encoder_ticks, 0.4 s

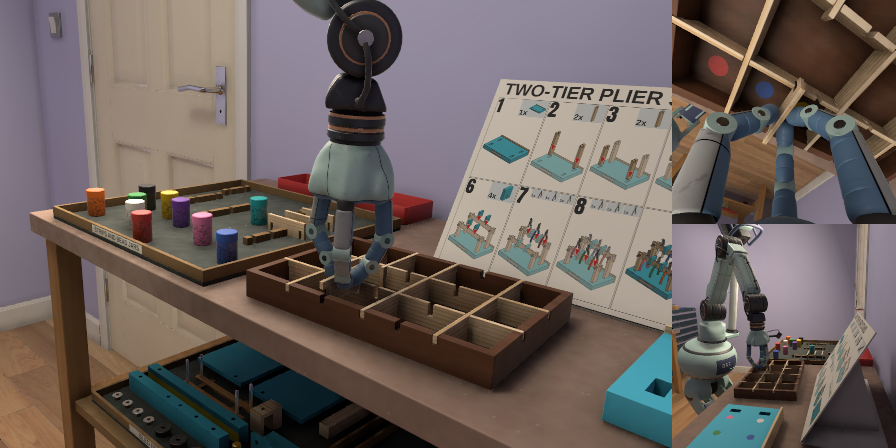R joints 22 24 108 8 41 41, 409 -170 53, -1 3 -100, 36 -93 -4, 7, tips 0 -14 146, 8 6 145, -9 6 145. Torso joints 230. Base. Camera 84 -712 280, 48 84 -26, 87 -49 4
2303,2316,3280,2139,2513,2511,7,0,-14,146,8,6,145,-9,6,145,230,0,0,2048

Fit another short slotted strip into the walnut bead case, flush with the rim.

2303,2313,3279,2138,2518,2512,6,0,-14,147,8,6,145,-8,6,144,230,0,0,2048
